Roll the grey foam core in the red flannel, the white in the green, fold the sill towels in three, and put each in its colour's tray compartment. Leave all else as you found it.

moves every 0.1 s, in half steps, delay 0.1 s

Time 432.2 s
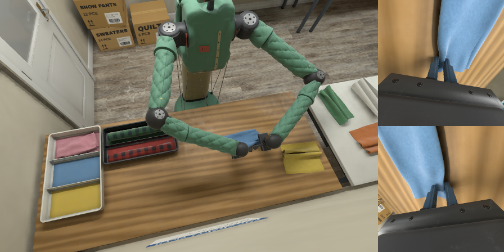C565 R567819356494594533521534408017e455720366 L615818367492594533479466592014e693746450

R498498510503500501491 L497498508502502499493
R496498506500500500494 L498498505500502500494
R497498504500500500494 L497498504500500500495
L499498503500500500495
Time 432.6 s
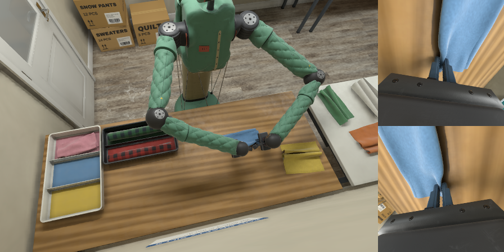C565 R567818357493594534520535409007e455720366 L615818368493594534480466592010e693746450

L498500501500500500495
L498500501500500500495
R496502500 L498498501
hold
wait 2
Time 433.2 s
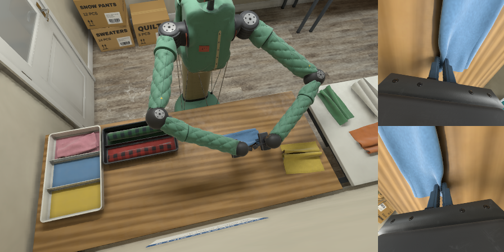C565 R567818357493594535520535409007e455720366 L615818368492594534480465591010e693746450

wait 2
R496494502496500500500 L498492501497500499500
R496486502493500499500 L499484498495500498500
R495474503488498499500 L499470498490500498500
R494462507486498498500 L498458501486500498500
R493452510483500497500 L497448508483500497500
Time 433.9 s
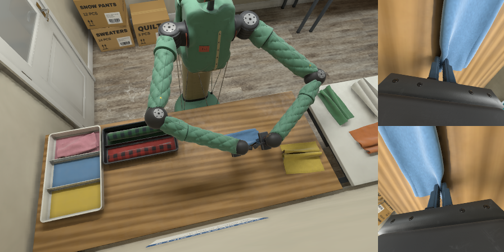C565 R566816357494595531521532407006e454717366 L615816368493595531479468593010e694745451

R493446514483500497500 L495444513483500497500
R492446517483500497500 L493444514483500497500
R494448516485500496500 L491446513485500496500
R492446515485500496500 L488446512485500496500e509478505
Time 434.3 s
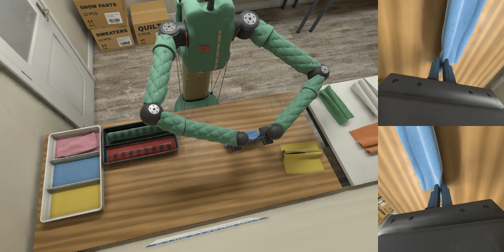C565 R565806359495598519522520404006e450709366 L615806370495598519479480596010e698740455

R489444514486500498500e486460504 L489448514485500496500
R485444516488500497500e485460505 L489446514488500497500
R485442516488500497500 L486442513488500497500
R484444512490500498500 L485444511490500498500
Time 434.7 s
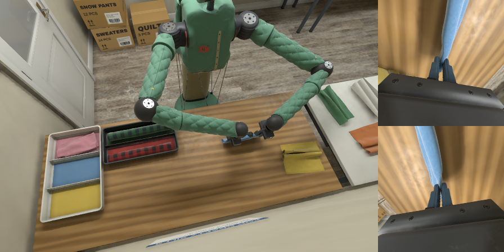C565 R563796362498600509522509403006e445699368 L613795372498600509478491597010e701735458

R484446508493500499500 L485446511493500499500
R482444504495500498500 L482446508495500498500
R480446505495500498500 L479446507495500498500
R479450507496500500500 L480450505
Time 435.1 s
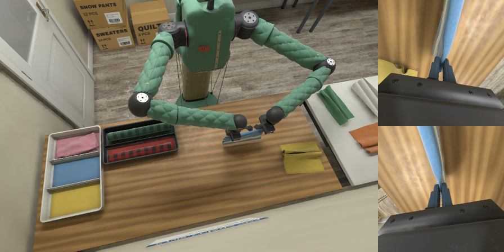C565 R560783364500600502522502403006e438691370 L609783374499600502478498598010e702730458

R482454508496500500500 L483452506496500500500
R487464506 L486464504
R491476504e499490503 L491474504497500499500
R495488504
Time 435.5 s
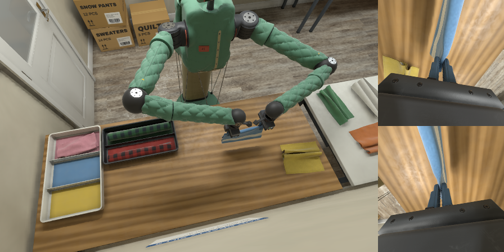C565 R557776365500600500522500402006e435687371 L607775375500600500478500598010e702728457

hold
L498496501
hold
L496496502
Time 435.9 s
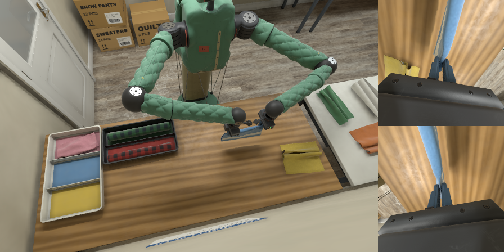C565 R557775365500600500522500402006e435685372 L607774375500600500478500598010e702728457

R496496502497500499500
hold
hold
hold
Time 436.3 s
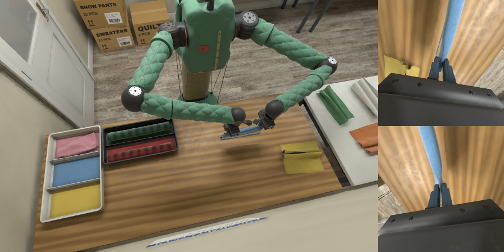C565 R557774365500600499522499402006e435685372 L606774375500600499478500598010e702728457

hold
hold
hold
hold
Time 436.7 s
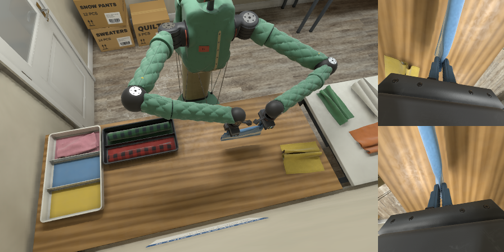C565 R557775365500600499522499402006e435685372 L606774375500600499478500598010e702728457

hold
hold
hold
B501498496
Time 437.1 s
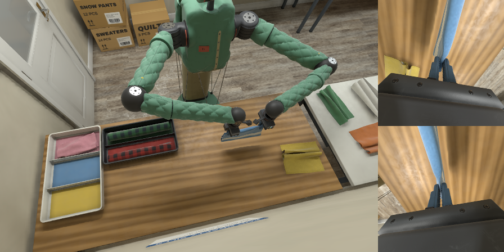C565 R557775365500600499522499402006e435685372 L606774375500600499478500598010e702728457

B504493487
B509486474
B513478461
B517471449
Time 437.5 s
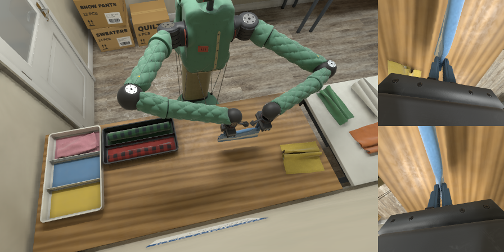C565 R549774362500600499518499402006e426685373 L599774370499600499481501598010e696728447

B520465439
B523460429
B523458425
B524455419
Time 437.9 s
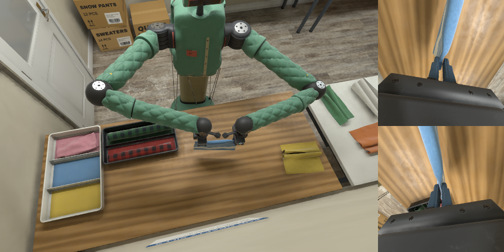C565 R507775349500600499502499400006e389685381 L558774349500600500498500600010e667728409

B525455419
R500496504 B525455420
B523458426
B521462432
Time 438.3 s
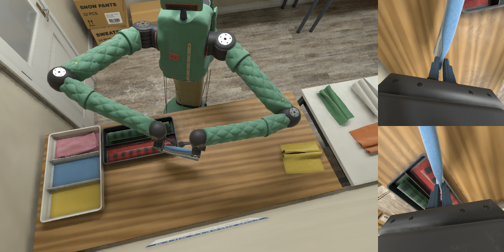C565 R445775345500600499477499403006e333685408 L493774332500600500523500597010e609728360

B518467442
B515473452
B512480464
B507489479
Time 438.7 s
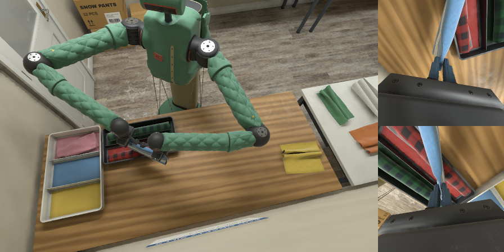C565 R408775350500600499463499407006e312685425 L455774330500600500537500593010e580728344

hold
hold
hold
hold
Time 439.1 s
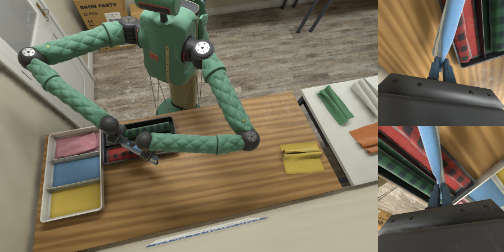C565 R400775352500600499460499409006e306685430 L445774330500600500540500591010e571728339

hold
hold
hold
hold
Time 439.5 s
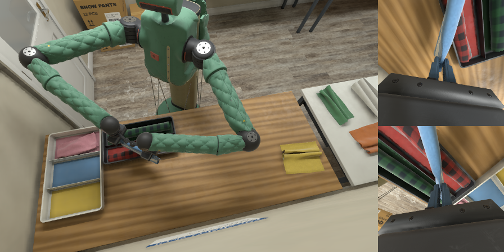C565 R399775352500600499460499409006e306685430 L445774330500600500540500591010e571728339

hold
hold
hold
hold
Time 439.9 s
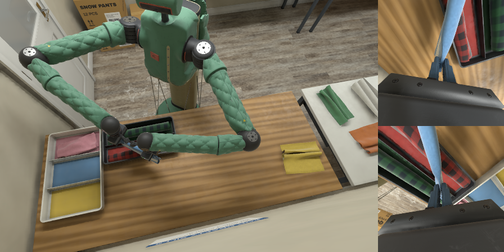C565 R400775352499600499460499408006e306685430 L446774330499600500540501592010e571728339

R487498500500498500500 L488496503500498500500
R472496497500496500500 L476494505500496500500
R455494492500494500500 L458494504500492500500
R439494489500492500500 L443494507500490500500
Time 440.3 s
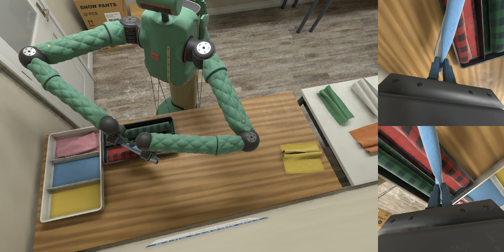C565 R398775351499600499461499408006e305686431 L444774330499600500539500592010e569728338

R425496486500488500500 L430494506500488500500
R418498485500486500500 L424494507498488501500
R415496484500486500500e478514528 L422496508498486501500
R416494482500488500500e481510525 L422496508498486501500e414504481
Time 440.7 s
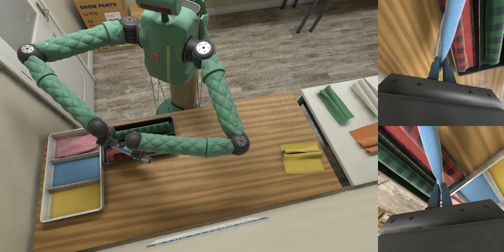C565 R383774348500600499469499405006e299688438 L431773331500600500532500595010e556729334

R416494480500486500500e483514521 L422494508500486500500
R416494480500486500500e484518518 L421492506500486500500
R416496482500486500500e486520518 L422498508500486500500
R414494481500486500500e487516515 L420494509498486501500
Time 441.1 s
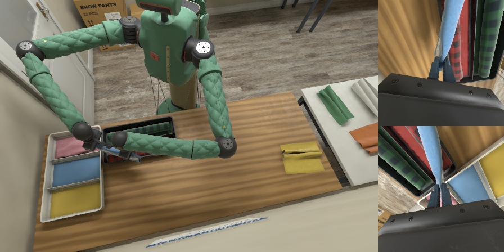C565 R366774344500600500478500402006e295689444 L415773332500600500522500598010e540730331

R415496482500486500500e490518511 L421496510498486501500
R417498483500486500500e491518509 L418494509498486501500
R418502485500486500500e494520505 L418500509500486500500
R419500483501484502500 L417498508501486502500
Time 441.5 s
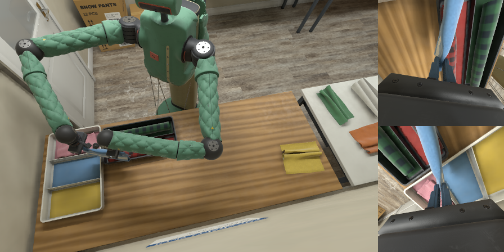C565 R348774340501600500488500401006e291691450 L398773333500600499512501599010e523730329

R415500484499484503500 L418504509499484503500
R415500484498486501500 L418504509499484503500
R417500483498486501500 L417502510498484501500
R420502484500484500500 L415500511500486500500
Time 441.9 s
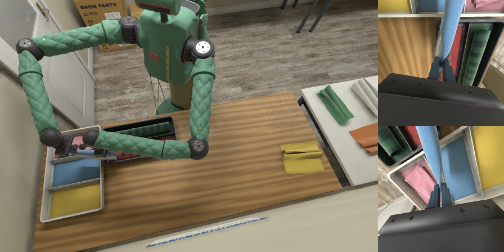C565 R330775336501600500498500400006e289693454 L380774335500600500501500600010e506731330

R423504487501484502500 L417502512498486501500e408502516
R421506486501484502500e505518487 L416504513499484503500e406502520
R421504486498484501500e508518483 L417502512499484503500e407502523
R421500486498486501500 L421500510500486500500
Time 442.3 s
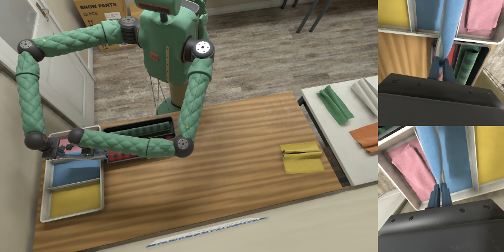C565 R313776333501600501509501400006e288696455 L362775337500600499490501600010e488731333

R423500487500486500500 L425502510500486500500
R432498487500488500500 L433502512498488501500
R449500491501490502500 L449502508499490503500
R469498495499494503500 L466500507499494503500
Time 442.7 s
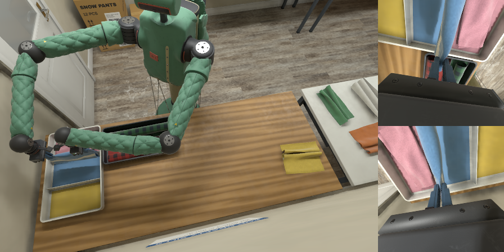C565 R297777330501600500519500402006e288698455 L346776339501600500480501598010e472731337

R488496497 L486496504
L497496504
R504496503500498500500 L503496501500500500500
hold
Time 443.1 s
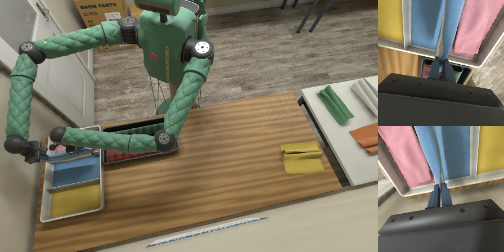C565 R293777329500600500522500402006e288698454 L341776340500600499478501597010e468731339

hold
hold
hold
R504494500 L506496499
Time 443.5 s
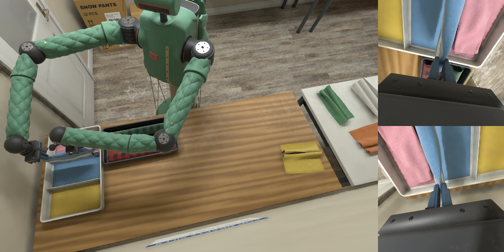C565 R292778329501600500522500403006e288699454 L341776340500600499478501597010e468731339

R506494499
hold
hold
hold
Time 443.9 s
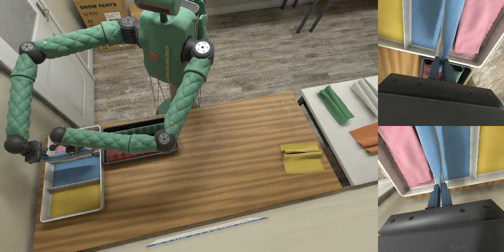C565 R293777329501600500522500403006e288698454 L342776339500600499478501597010e468731339

hold
hold
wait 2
R501500502 L503502501
R498508505 L502510504
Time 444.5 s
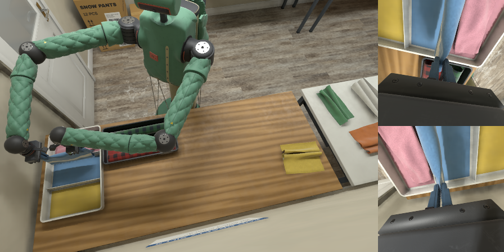C565 R293777329501600500522500403006e288698454 L342776339500600499478501597010e468731339

R494520507 L498520505
R494528507 L494530507
R493534508 L492538506e477520513
R493540508 L493542508e478522515
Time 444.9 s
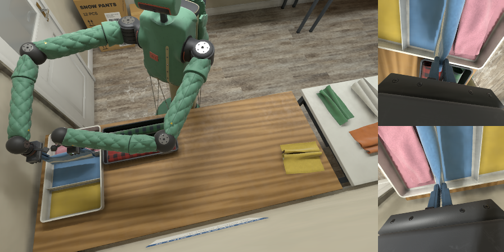C565 R292782329501600500522500403006e288701454 L341781340500600499478501597010e467733340

R495544504 L495542504e480524514
R499542498 L498542501
R504540489501500502500 L505542491
R505536482 L507536481503500501500
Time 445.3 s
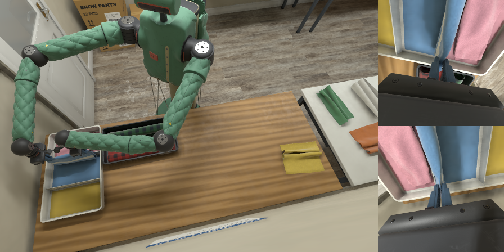C565 R290791330501600500522500403006e288705454 L339790341500600499478501597010e466737341

R510530473503500501500 L509530472
R511524466505500502500 L511526466505500502500
R512520464505500502500 L512522464505500502500
R513520461505500502500e548526423 L511522462505500502500
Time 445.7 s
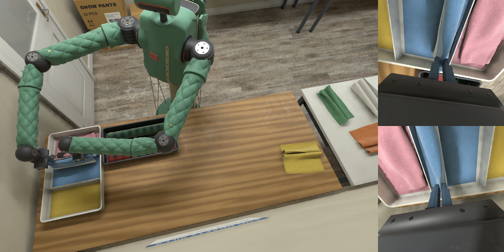C565 R291798325500600503522503402006e291709447 L340798335500600502478498597010e467741341

R510518464505500502500 L510520464505500502500
R512520464505498502500 L510520464505500502500
R511524466505498502500 L511524466505500502500
R510526464506500504500 L511526466505500502500
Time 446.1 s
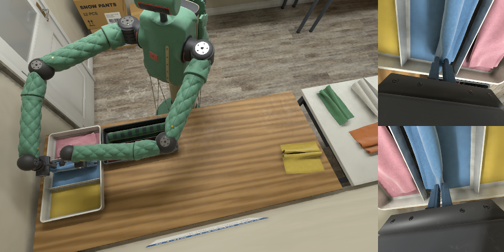C565 R293803317499600507522507403006e298711436 L342803327499600506478494597010e469744342

R508524465506500504500 L511526466505500502500
R510524469505500502500 L512524468505500502500
R510524473505500502500 L510524473505500502500
R510520478 L508522479
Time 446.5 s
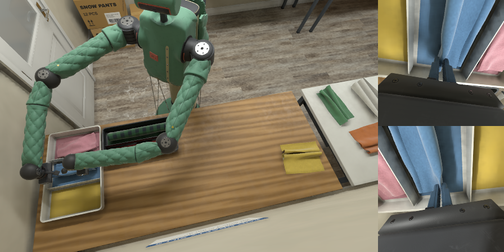C565 R294809309498599511522511403006e307717425 L344809320498599510478489597010e469747342

R509516482503500501500 L506516484503500501500
R505510491503500501500 L506510489
R505504496
R503498501501500502490 L504498498
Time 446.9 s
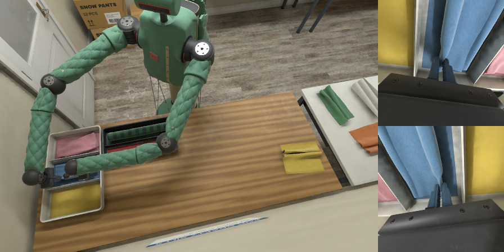C565 R295814305498599514522514403006e313721419 L344813316497599513478487597010e469749343

hold
hold
hold
hold
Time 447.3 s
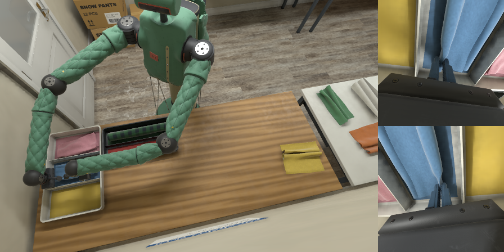C565 R296814305497599514522514403005e313721419 L345813316497599513478487597010e469749343

R503494501500500500525 L503496501500500500520
hold
hold
hold
hold
